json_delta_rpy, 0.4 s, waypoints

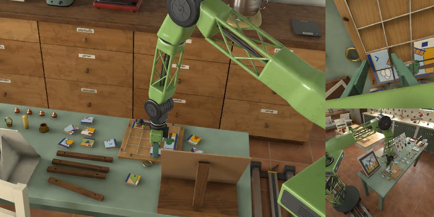R 799 176 21, 0 0 -100, 69 -72 0, 59. Base. Camera -263 1064 1262, 61 -52 -59, -62 -78 5

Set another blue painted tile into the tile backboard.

{"arm": {"position": {"x": -4.1, "y": -1.7, "z": 12.5}, "rotation": {"roll": 0.0, "pitch": 0.0, "yaw": -0.1}}, "base": {"forward": -0.1, "left": 0.0, "turn_left": 0.0}}
